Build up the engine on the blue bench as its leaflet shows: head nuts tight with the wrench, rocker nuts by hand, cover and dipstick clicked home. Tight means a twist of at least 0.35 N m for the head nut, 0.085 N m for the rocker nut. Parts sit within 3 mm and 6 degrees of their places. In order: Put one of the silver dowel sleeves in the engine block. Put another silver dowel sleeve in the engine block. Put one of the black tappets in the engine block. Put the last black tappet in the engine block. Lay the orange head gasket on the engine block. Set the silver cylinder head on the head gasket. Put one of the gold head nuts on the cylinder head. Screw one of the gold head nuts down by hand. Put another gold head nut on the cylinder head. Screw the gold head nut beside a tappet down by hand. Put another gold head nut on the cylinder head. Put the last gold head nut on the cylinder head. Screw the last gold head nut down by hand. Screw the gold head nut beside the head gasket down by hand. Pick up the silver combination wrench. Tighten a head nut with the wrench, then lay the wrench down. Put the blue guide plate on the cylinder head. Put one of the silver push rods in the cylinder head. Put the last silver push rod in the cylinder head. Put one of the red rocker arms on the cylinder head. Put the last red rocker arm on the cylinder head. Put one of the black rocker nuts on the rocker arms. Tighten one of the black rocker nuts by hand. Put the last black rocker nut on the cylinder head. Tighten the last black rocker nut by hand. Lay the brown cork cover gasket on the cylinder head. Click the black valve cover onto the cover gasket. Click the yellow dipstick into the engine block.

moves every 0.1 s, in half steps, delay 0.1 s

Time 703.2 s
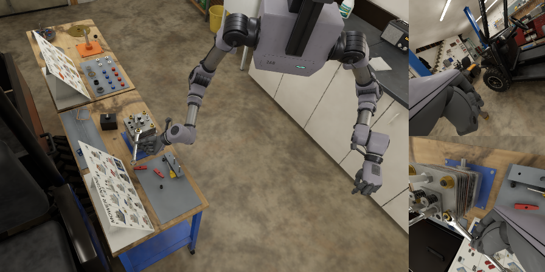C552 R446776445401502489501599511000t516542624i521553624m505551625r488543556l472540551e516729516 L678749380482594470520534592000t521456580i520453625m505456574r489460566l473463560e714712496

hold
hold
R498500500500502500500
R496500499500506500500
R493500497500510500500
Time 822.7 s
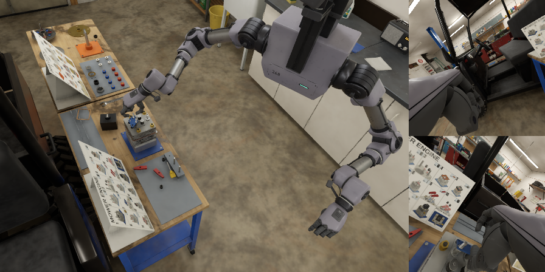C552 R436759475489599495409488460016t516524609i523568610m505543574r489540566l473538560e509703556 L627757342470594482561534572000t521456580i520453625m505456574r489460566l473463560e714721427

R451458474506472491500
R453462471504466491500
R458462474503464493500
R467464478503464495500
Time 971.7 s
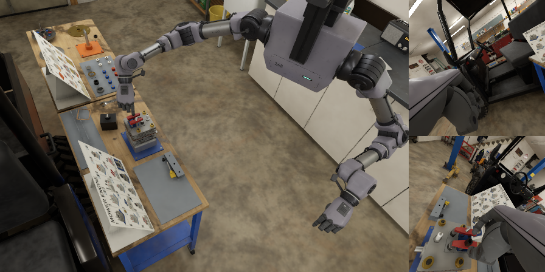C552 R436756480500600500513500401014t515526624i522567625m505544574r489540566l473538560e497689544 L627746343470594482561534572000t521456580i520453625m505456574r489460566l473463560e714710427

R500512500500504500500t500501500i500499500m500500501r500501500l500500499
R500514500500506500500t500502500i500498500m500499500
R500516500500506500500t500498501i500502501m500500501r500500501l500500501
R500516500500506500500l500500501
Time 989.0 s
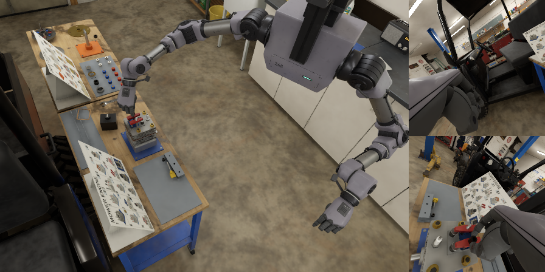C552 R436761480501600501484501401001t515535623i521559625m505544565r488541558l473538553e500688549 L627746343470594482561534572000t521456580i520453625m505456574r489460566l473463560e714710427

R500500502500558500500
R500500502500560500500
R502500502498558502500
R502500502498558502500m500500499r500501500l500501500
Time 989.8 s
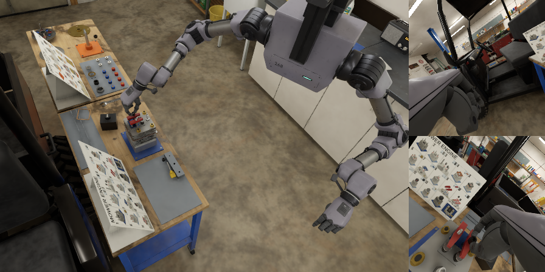C552 R436761481500600501416501445001t514535623i521558625m505545563r488543556l472540551e508694555 L627746343470594482561534572000t521456580i520453625m505456574r489460566l473463560e714710427

R502502502500558500500
R502500502500558500500
R502500500500558500500
R502502500502558500500
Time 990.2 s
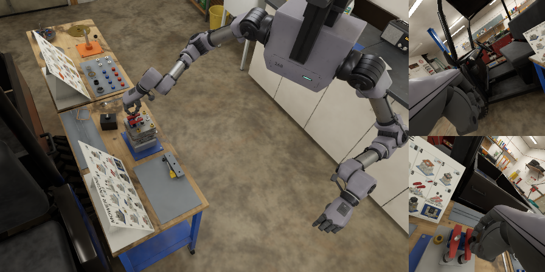C552 R436761481501600500401501484001t514535623i521558625m505545563r488543556l472540551e514706548 L627746343470594482561534572000t521456580i520453625m505456574r489460566l473463560e714710427

R502502500502558502500
R502500500502558502500t503508498i499491497
R502500500502550500500
R502502500502536500500
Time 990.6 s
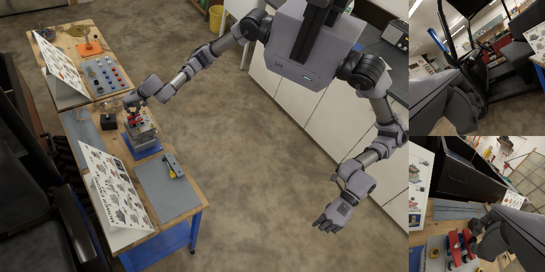C552 R437761481500600500403500526002t514534623i521558625m505545563r488543556l472540551e518716535 L627746343470594481561534572000t521456580i520453625m505456574r489460566l473463560e714710427

R500502500500522500500
R500502500500510500500
Rt503507498i500492497
Rt503506498i500493498
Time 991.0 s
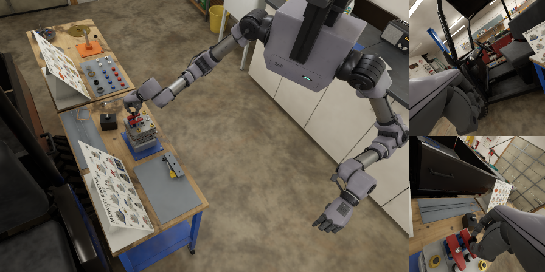C552 R437761481500600500410500543002t514534623i521558625m505545563r488543556l472540551e518719528 L627746343470594482561534572000t521456580i520453625m505456574r489460566l473463560e714710427

Rt503507498
Rt501504499i500496499
Rt499500500i500500499
Ri500501500
Rt500499500i500501500
Ri500501500
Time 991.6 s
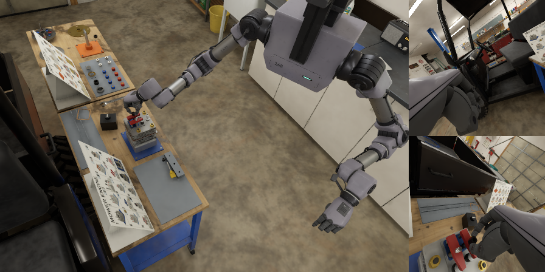C552 R437761481500600500410500543004t514533624i522559625m505545563r488543556l472540551e518719528 L627746343470594482561534572000t521456580i520453625m505456574r489460566l473463560e714710427

Rt501498500i500501500
Rt500497500i500503500
Rt500497500
Ri500503500m500499504r500498504l500499503
Rt500498500i500503500m500498507r500499505l500499504
R500498500500488500500t501498501m500498508r500499505l500499504
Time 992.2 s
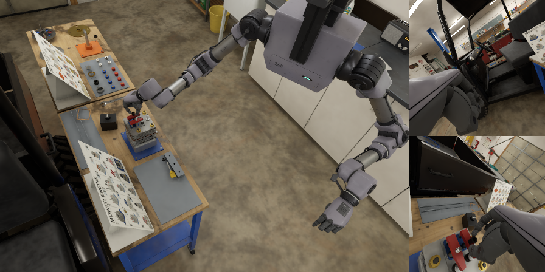C552 R437761481500600500410500543009t514530624i522563625m505544563r488543557l472540552e518719528 L627746343470594482561534572000t521456580i520453625m505456574r489460566l473463560e714710427

R500498500500468500500i500502501m500500506r500499505l500499505
R498500502500446500500m500501505r500499504
R498500500500430500500r500499504l500499503
R498500500500420500500
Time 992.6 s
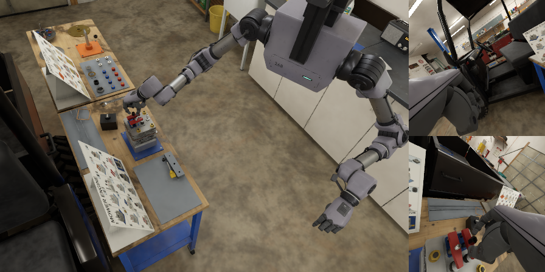C552 R437761481500600501403500524012t515527625i522566626m505543572r489541564l473538558e518716535 L627746343470594482561534572000t521456580i520453625m505456574r489460566l473463560e714710427

R498498498498416498500
R498498498498418498500
R496498499498418498500
R498500498498416498500
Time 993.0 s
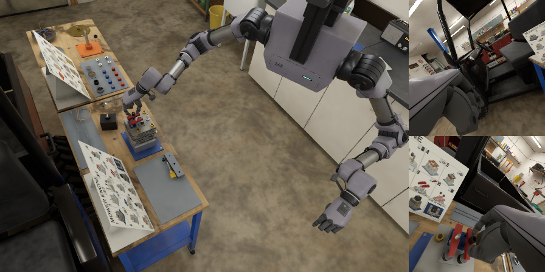C552 R436761481500600501406501467012t515527625i522566626m505544574r489540566l473538559e512702551 L627746343470594482561534572000t521456580i520453625m505456574r489460566l473463560e714710427

R498498498498416498500
R496498501498420498500
R496498499498422500500
R498498498498426500500
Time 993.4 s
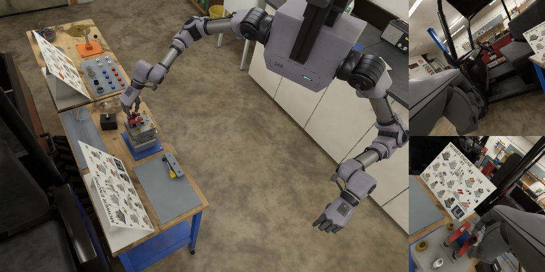C552 R436761481501600502440502420012t515527625i522566626m505544574r489540566l473538559e504687556 L627746343470594482561534572000t521456580i520453625m505456574r489460566l473463560e714710427

R500498498500424498500
R499496496500426498500
R501498496498440498500
R502500498500458498500t500504500i500496500
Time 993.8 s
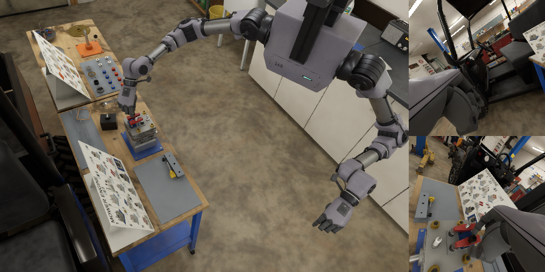C552 R435761481500600501489501401012t515527625i522566626m505544574r489540566l473538559e499688549 L627746343470594482561534572000t521456580i520453625m505456574r489460566l473463560e714710427

R502500500500478498500t500506500i499494500
Rt500503499i500497499
Rt500507498i499493498m500500499r500500499l500500499
R498500502502506500500t500502500i500498500m500500501r500499500l500500501
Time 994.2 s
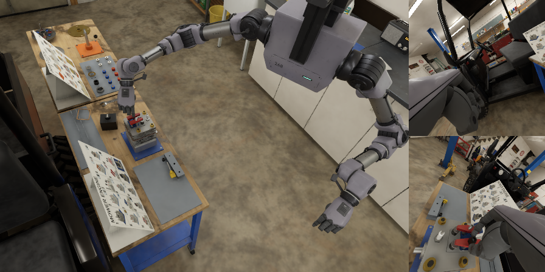C552 R436761480500600500508500400005t515532625i522561626m505544574r489540566l473538559e498691543 L627746343470594482561534572000t521456580i520453625m505456574r489460566l473463560e714710427

R500500500502518500500t500502499i500496499m500499500
R500500502500532500500t501506499i500493498m500500498r500500498l500500499
R500502502500544500500t501507498i499491497m500500497r500500497l500500497
R498502502500554500500t501509498i499491497m500500497r500500497
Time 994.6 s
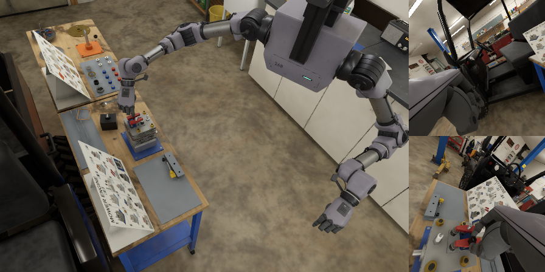C552 R436761480500600501496501400002t515534624i522559625m505543574r489540565l473538559e499690547 L627746343470594482561534572000t521456580i520453625m505456574r489460566l473463560e714710427

R500502502500558502500i499490496m500500497r500500497l500500498
R500500502500558502500t501507498i499491497m500500497r500500497l500500498
R500500502500558500500t501506498i499492497m500500497r500500497l500500498
R500500502498558500500t502505498m500500497r500500497l500500498
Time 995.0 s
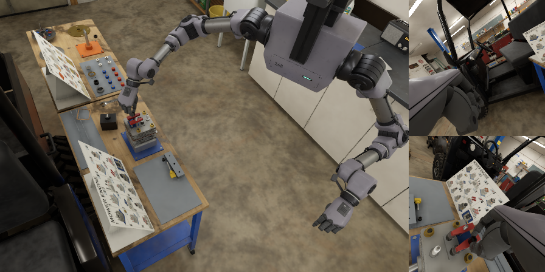C552 R436761481500600501458501409001t514535624i521559625m505543569r489540561l473538556e501685554 L627746343470594482561534572000t521456580i520453625m505456574r489460566l473463560e714710427

R502500502498558502500i500493498m500500497r500501497l500501498
R500500502500558502500m500500497l500501498
R500500500500558500500t502508498i499491497m500500497r500501498l500501498
R500500500500558500500i499490496r500501499l500501498
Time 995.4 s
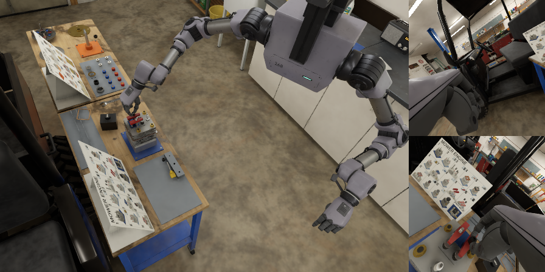C552 R436761481501600501425501434001t515535623i522559625m505543566r488541558l473538553e506691556 L627746343470594482561534572000t521456580i520453625m505456574r489460566l473463560e714710427

R502500500500558502500t502509498m500501498r500501499
R502502500500558502500i499491497r500502499l500501499
R502502500500560500500i499492497m500501499l500501499
R502502500502560500500t502508498
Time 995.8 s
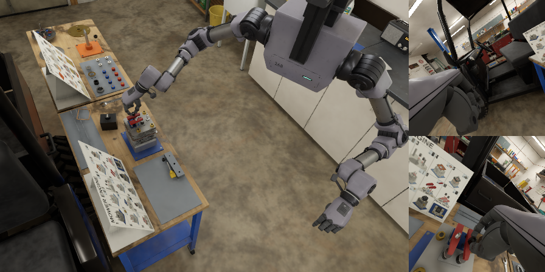C552 R436761481500600500405500470001t514534624i521558625m505544563r488542556l472539551e512702551 L627746343470594482561534572000t521456580i520453625m505456574r489460566l473463560e714710427

R502502500502558500500t502507498i499493498
R502502500502558500500t502506498i499494498
R502502500500558500500i500495498
R504502499502554500500t503505499m500500501r500500501l500500501
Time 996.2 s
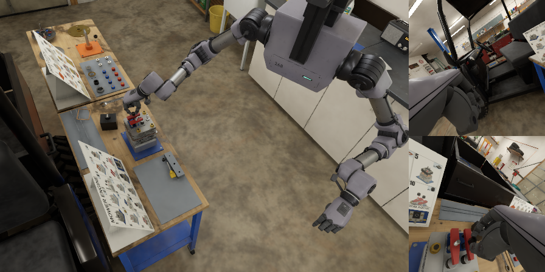C552 R437761481501600500401500511002t514534624i521558625m505545563r488543556l472540551e517713540 L627746343470594481561534572000t521456580i520453625m505456574r489460566l473463560e714710427

R502502500502542500500t503506499m500500502r500499501
R502502500502530500500t502508498i499492498m500500501
Rt502510497i499491497
Rt502509497m500500499r500501499
